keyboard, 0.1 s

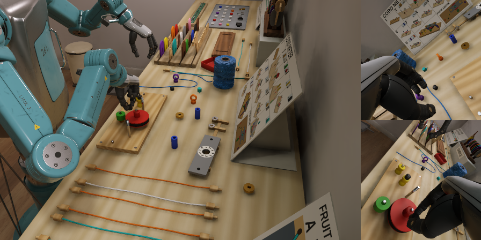R -168 531 813, 0 100 0, 50 0 87, 4, tips 18 32 124, 16 58 125, 7 45 63. L -149 480 1088, 0 100 0, -99 0 12, 32, tips 15 -23 124, 22 -70 125, 4 -71 125. Base. Camera 643, -1 59 81, 100 1 0

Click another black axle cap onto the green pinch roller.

R> a9 f1 w10 q1 x4 L> x1
